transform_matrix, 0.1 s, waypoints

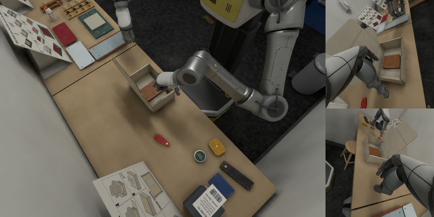R 472 -270 943, 0 0 -100, 53 85 0, 31, tips 15 27 134, 25 74 136, 7 74 135, -11 74 131. L 531 108 942, 1 -2 -100, -54 84 -2, 72, tips 9 10 133, 16 -111 135, 7 -47 80, -11 -43 72. Base. Camera 774 445 1654, -21 -34 -91, -78 62 -5
right matrix: -0.850 0.527 0.000 0.472 0.527 0.850 0.002 -0.270 0.001 0.002 -1.000 0.943; gripper: 0.031; thumb: 0.015 0.027 0.134; index: 0.025 0.074 0.136; middle: 0.007 0.074 0.135; ring: -0.011 0.074 0.131
left matrix: -0.841 -0.541 0.008 0.531 -0.541 0.841 -0.023 0.108 0.006 -0.024 -1.000 0.942; gripper: 0.072; thumb: 0.009 0.010 0.133; index: 0.016 -0.111 0.135; middle: 0.007 -0.047 0.080; ring: -0.011 -0.043 0.072
base: 0.000 0.000 0.000

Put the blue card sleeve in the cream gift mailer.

right matrix: -0.850 0.527 0.000 0.472 0.527 0.850 0.001 -0.269 0.001 0.001 -1.000 0.943; thumb: 0.014 0.027 0.134; index: 0.025 0.074 0.135
left matrix: -0.684 -0.729 0.006 0.533 -0.729 0.684 -0.014 0.158 0.006 -0.014 -1.000 0.942; thumb: 0.008 0.010 0.133; index: 0.016 -0.112 0.135; ring: -0.011 -0.043 0.071
